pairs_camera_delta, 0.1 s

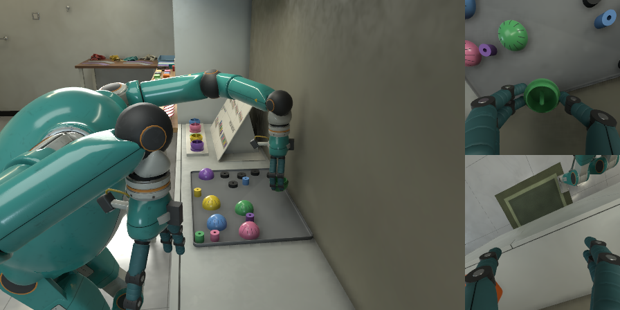R -119 185 528, -2 92 38, 23 -37 90, 126, tips 0 -75 146, 12 74 147, -12 74 147. L 139 77 1015, 5 93 36, 26 -36 90, 48, tips 0 33 145, 12 -32 146, -12 -32 146. Base. Camera 543, 2 -92 -38

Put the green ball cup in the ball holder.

R: position x=+0 y=+0 z=+0 index index_x=+0 index_y=+0 index_z=+0 middle middle_x=+0 middle_y=+0 middle_z=+0 | L: position x=-33 y=-21 z=+8 rotation rx=+0.0 ry=+1.4 rz=+0.6 grip=-15 thumb thumb_x=+0 thumb_y=-10 thumb_z=-2 index index_x=+0 index_y=+8 index_z=-1 middle middle_x=+0 middle_y=+9 middle_z=-2 | base forward=+0 left=+0 turn_left=+0.0
